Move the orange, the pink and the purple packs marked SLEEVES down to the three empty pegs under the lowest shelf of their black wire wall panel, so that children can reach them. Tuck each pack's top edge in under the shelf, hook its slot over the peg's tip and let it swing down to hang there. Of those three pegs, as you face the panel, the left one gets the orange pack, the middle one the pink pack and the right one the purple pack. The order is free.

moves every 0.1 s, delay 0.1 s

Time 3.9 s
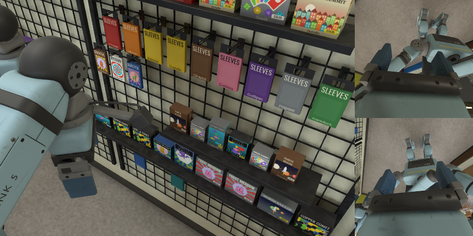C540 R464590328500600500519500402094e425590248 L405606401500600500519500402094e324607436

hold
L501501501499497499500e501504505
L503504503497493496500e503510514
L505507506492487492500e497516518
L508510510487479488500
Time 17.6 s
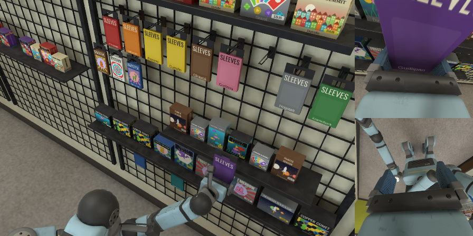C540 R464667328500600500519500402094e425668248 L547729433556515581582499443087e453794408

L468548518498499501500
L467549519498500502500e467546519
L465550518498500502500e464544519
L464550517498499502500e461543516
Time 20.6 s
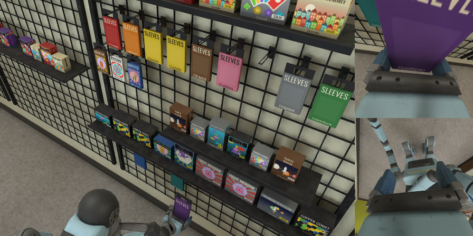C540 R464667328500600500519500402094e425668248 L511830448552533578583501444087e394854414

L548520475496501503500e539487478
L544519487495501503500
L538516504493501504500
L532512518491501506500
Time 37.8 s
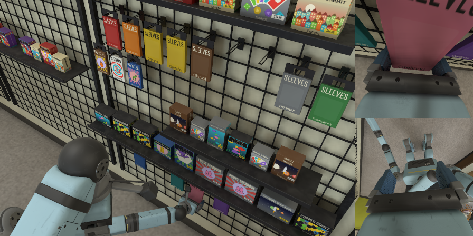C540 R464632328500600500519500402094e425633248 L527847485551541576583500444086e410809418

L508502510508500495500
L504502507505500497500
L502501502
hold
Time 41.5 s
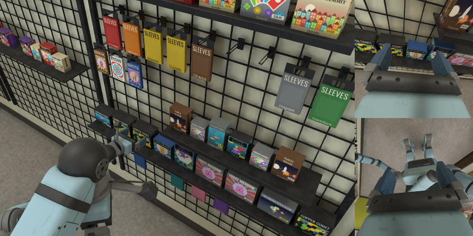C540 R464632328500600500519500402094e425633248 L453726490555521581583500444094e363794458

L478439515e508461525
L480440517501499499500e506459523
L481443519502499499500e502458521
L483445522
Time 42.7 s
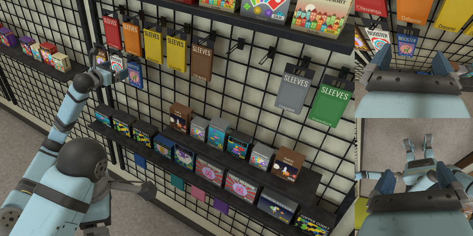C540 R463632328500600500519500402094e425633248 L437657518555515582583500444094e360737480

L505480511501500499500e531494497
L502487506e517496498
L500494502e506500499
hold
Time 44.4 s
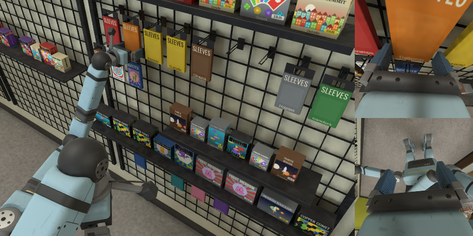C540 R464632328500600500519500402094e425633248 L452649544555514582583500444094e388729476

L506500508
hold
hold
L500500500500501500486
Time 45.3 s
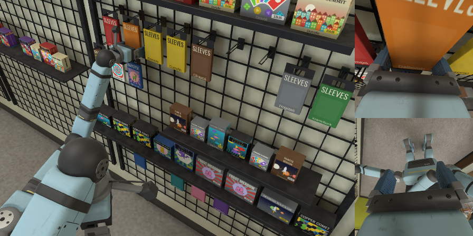C540 R464632328500600500519500402094e425633248 L455649547556514582582500443087e390728476

L497491496500499500504
L494491491
L491493486
L488498483
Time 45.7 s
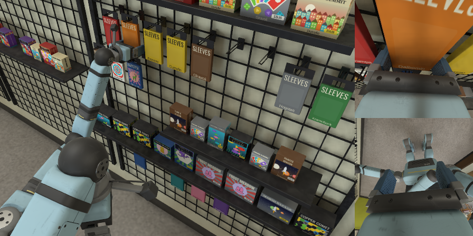C540 R464632328500600500519500402094e425633248 L453646545555514582583500444087e390727476

L486501481
L484501479
L483500475500501500500
L479498470e478506505
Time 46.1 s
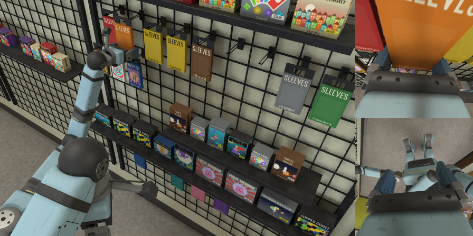C540 R464632328500600500519500402094e425633248 L447646537555514582583500444087e385730477

L476498467
L479499473
L486500481
L493501490
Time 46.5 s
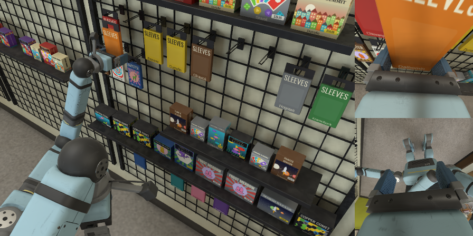C540 R463632328500600500519500402094e425633248 L438646524556513582582500443087e376733479

hold
L500500499
hold
hold
hold
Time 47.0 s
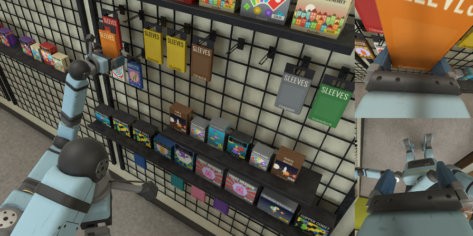C540 R464632328500600500519500402094e425633248 L436646521556514582582500443087e374733479

L498513493
L497526486
L495532484499500501500e489528499
L496535484e514540493
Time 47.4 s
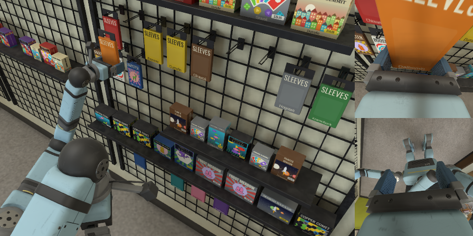C540 R464632328500600500519500402094e425633248 L435653517556513582582500443087e368737480

L497539484e522546489
L495548482498499501500e520554484
L493559480498499501500e512561479
L495565482498499502500e504564475
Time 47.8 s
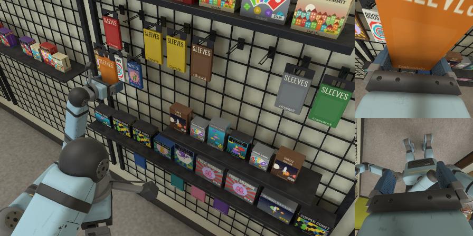C540 R464632328500600500519500402094e425633248 L433673509556515581582500443087e375757475

L499567485497499502500e499561472
L501568486497499502500
L501567488497500502500
L503567491
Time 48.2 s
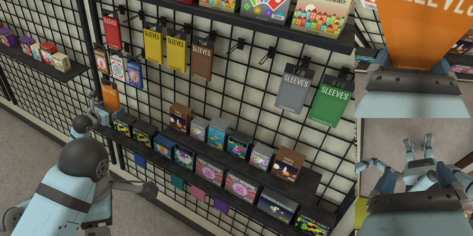C540 R464632328500600500519500402094e425633248 L432702502555519581583500444087e375785462

L505568493498500502500
L507568494497499502500
L507566494497499501500
L508566494498500502500e476535456
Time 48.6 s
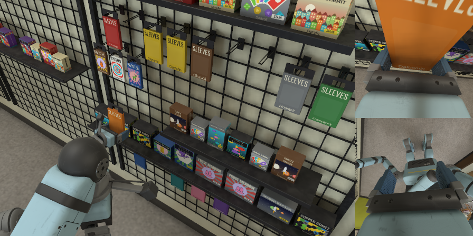C540 R464632328500600500519500402094e425633248 L434732499555523581583500444087e369808443

L508566495498500502500e475530457
L508566495497500501500
L508566493497500501500
L509567494498500502500
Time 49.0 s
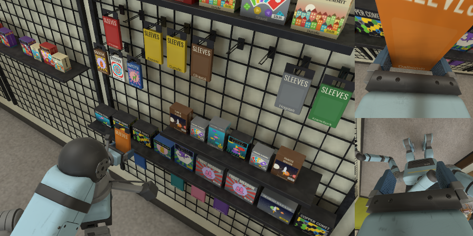C540 R464632328500600500519500402094e425633248 L438762497554527580583500444087e359822423

L510568496498500502500
L509568496498500502500
L509568494498501501500
L508569494497500501500e490507468
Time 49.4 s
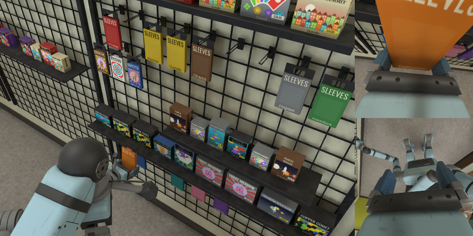C540 R464632328500600500519500402094e425633248 L442796494554531578583500444087e351830401

L508569495497500502500
L508565495498500502500
L507559495498500502500
L508552499497500502500
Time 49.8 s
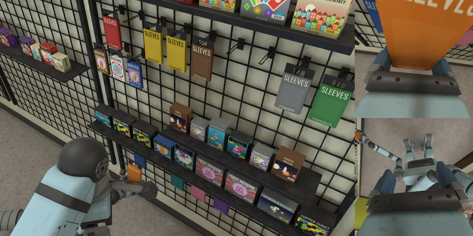C540 R464632328500600500519500402094e425633248 L446825492552536577583501444087e351832390

L510544505495500503500
L515533514493500504500
L519523523492500506500
L519513528492500506500
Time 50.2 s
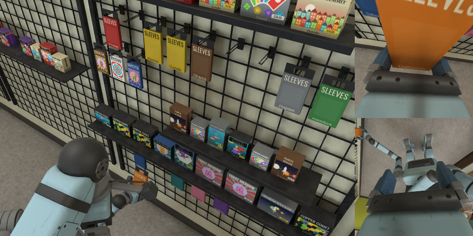C540 R464632328500600500519500402094e425633248 L451840497550544574583500444087e355832391

L516506527492500505500
L514502523494500503500
L513501519
L511502516500500501500
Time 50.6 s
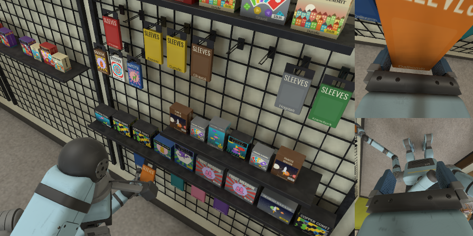C540 R464632328500600500519500402094e425633248 L458843508547554569583500444087e364829405

L509503514
L508503512
L508504510
L508504510501500499500
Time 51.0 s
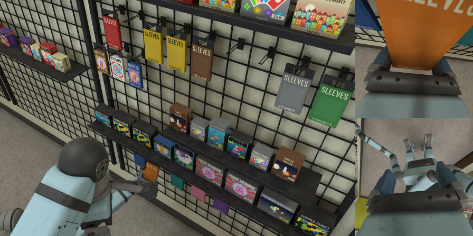C540 R464632328500600500519500402094e425633248 L462845514547555569583500444087e369827411

L508503512502500498500
L510504515504500497500
L513504518507500495500
L513504518509500494500
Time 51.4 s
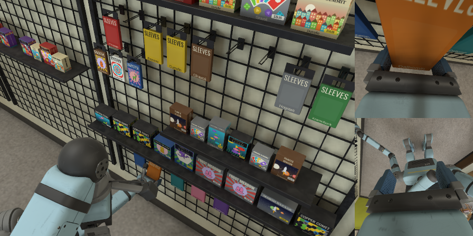C540 R464632328500600500519500402094e425633248 L467847520549549572583500444087e374825414

L512504516510500493500
L509503514510500493500
L507502511509500494500
L505500506506500496500
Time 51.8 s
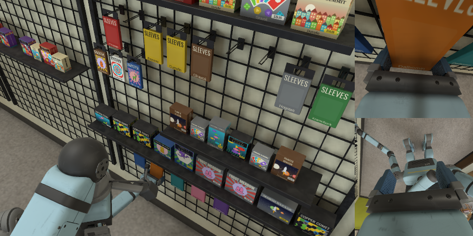C540 R464632328500600500519500402094e425633248 L472848527553533578583500444087e382823415

L502500502
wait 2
L500500500
hold
L500500500500500500514
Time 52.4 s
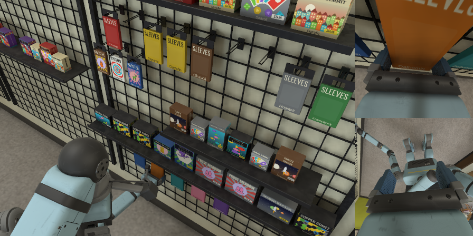C540 R464632328500600500519500402094e425633248 L473848529554529579583500444087e386822415

hold
hold
hold
L499500499
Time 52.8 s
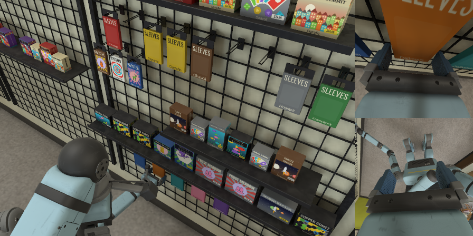C540 R464632328500600500519500402094e425633248 L473848529554529579583500444094e386822415

L494499492
L487498483
L484496474
L483494468
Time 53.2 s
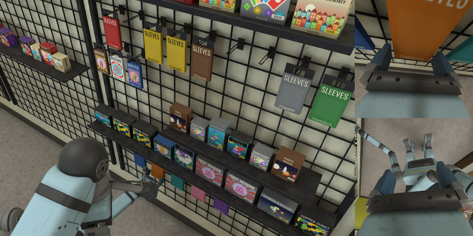C540 R464632328500600500519500402094e425633248 L469848523554529579583500444094e382824411

L483492463499500501500
L484489461
L485488459499500501500
L485488458499500501500
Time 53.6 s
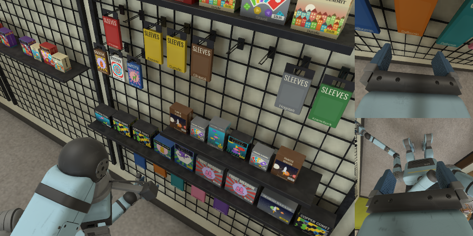C540 R464632328500600500519500402094e425633248 L461844506553531579583500444094e371830398

L485487458499500501500e478507468
L487487460499500501500e476504474
L491490469e476502485
L494493480499500500500e480500496
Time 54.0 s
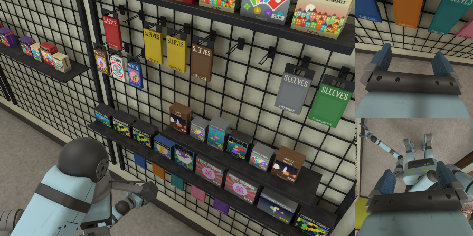C540 R464632328500600500519500402094e425633248 L455838487553534578583500444094e358833382

L497496488e488500500
L500498494
hold
L500500500
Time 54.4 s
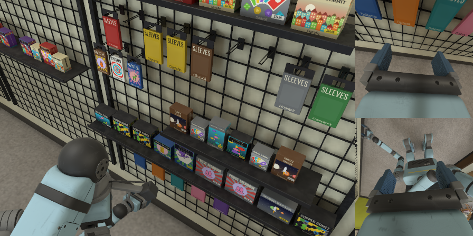C540 R464632328500600500519500402094e425633248 L454836484553534578583500444094e355833382

hold
hold
hold
hold
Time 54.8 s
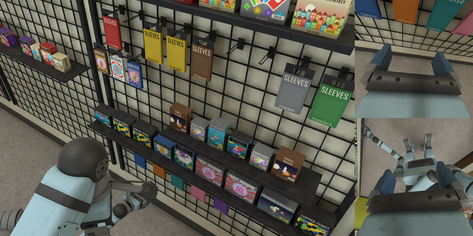C540 R464632328500600500519500402094e425633248 L454836484553534578583500444094e355833382

hold
hold
hold
hold
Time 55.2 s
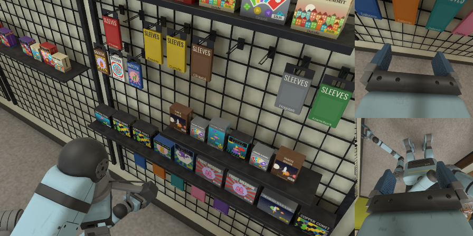C540 R464632328500600500519500402094e425633248 L454836484553534578583500444094e355833382

hold
hold
hold
hold
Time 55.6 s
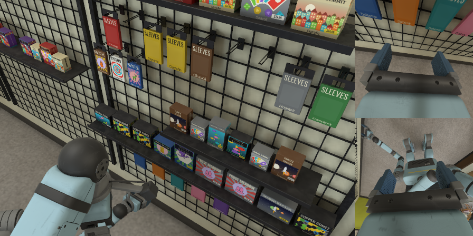C540 R464632328500600500519500402094e425633248 L454836484553534578583500444094e355833382

hold
hold
hold
hold
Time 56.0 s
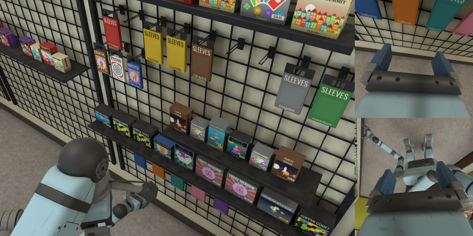C540 R464632328500600500519500402094e425633248 L454836484553534578583500444094e355833382

hold
hold
hold
hold
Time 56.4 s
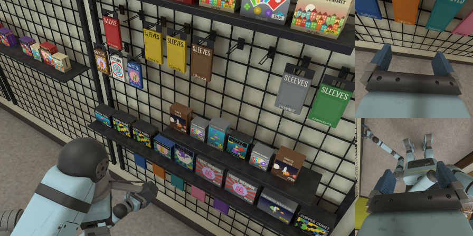C540 R464632328500600500519500402094e425633248 L454836484553534578583500444094e355833382

done
